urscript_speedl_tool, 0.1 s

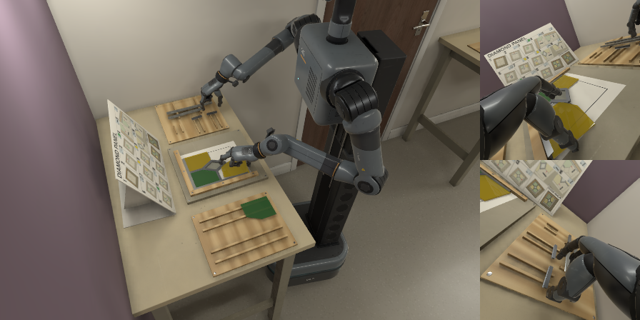R -137 1005 1290, -1 100 0, -96 -1 -26, 41, tips 17 7 124, 27 86 125, 6 44 75, -13 40 67. L -18 1025 943, -26 94 20, 97 26 4, 94, tips 17 10 123, 28 -99 126, 6 -103 125, -13 -40 66. Base. Camera 1061, 0 73 68, 100 0 0

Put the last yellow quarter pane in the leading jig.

speedl(in_tool([0.000, 0.000, 0.000, 0.00, 0.00, 0.00]), a=5) # right
rq_move(145) # right
set_thumb([0.000, 0.000, 0.000]) # right
set_index([0.000, 0.000, 0.000]) # right
set_middle([0.000, 0.000, 0.000]) # right
set_ring([0.000, 0.000, 0.000]) # right
speedl(in_tool([-0.019, -0.048, 0.011, 0.00, 0.00, 0.00]), a=5) # left
rq_move(3) # left
set_thumb([0.000, 0.000, 0.000]) # left
set_index([0.000, 0.000, 0.000]) # left
set_middle([0.000, 0.000, 0.000]) # left
set_ring([0.000, 0.000, 0.000]) # left
set_base([0.000, 0.000, 0.00])
